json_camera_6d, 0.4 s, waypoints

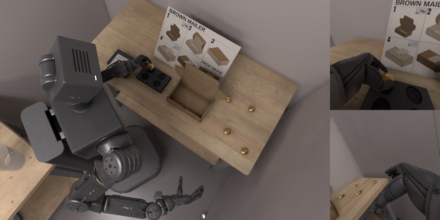R 115 320 1011, 45 -66 60, 89 30 -34, 81, tips 13 -10 103, 18 89 104, 3 90 105, -11 90 102, -24 88 86. L -84 -250 1279, 71 24 66, -3 95 -31, 15, tips 14 -19 105, 13 -55 105, 6 -37 52, -9 -36 47, -19 -35 42. Base. Camera 1200, -1 -32 -95
{"right": {"position": [0.115, 0.320, 1.011], "rotation": [-0.038, -0.690, -0.723, 0.891, 0.304, -0.337], "gripper": 0.081, "thumb": [0.013, -0.010, 0.103], "index": [0.018, 0.089, 0.104], "middle": [0.003, 0.090, 0.105], "ring": [-0.011, 0.090, 0.102], "little": [-0.024, 0.088, 0.086]}, "left": {"position": [-0.084, -0.250, 1.279], "rotation": [0.702, -0.204, -0.683, -0.029, 0.949, -0.313], "gripper": 0.015, "thumb": [0.014, -0.019, 0.105], "index": [0.013, -0.055, 0.105], "middle": [0.006, -0.037, 0.052], "ring": [-0.009, -0.036, 0.047], "little": [-0.019, -0.035, 0.042]}, "base": [0.000, 0.000, 0.000]}

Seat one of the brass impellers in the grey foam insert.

{"right": {"position": [0.115, 0.319, 1.011], "rotation": [-0.038, -0.691, -0.722, 0.891, 0.304, -0.337], "gripper": 0.081, "thumb": [0.013, -0.010, 0.103], "index": [0.018, 0.089, 0.104], "middle": [0.003, 0.090, 0.105], "ring": [-0.011, 0.090, 0.102], "little": [-0.024, 0.088, 0.086]}, "left": {"position": [-0.084, -0.245, 1.287], "rotation": [0.700, -0.202, -0.685, -0.036, 0.948, -0.316], "gripper": 0.000, "thumb": [0.015, -0.031, 0.102], "index": [0.015, -0.043, 0.102], "middle": [0.006, -0.037, 0.052], "ring": [-0.009, -0.036, 0.047], "little": [-0.018, -0.035, 0.043]}, "base": [0.000, 0.000, 0.000]}
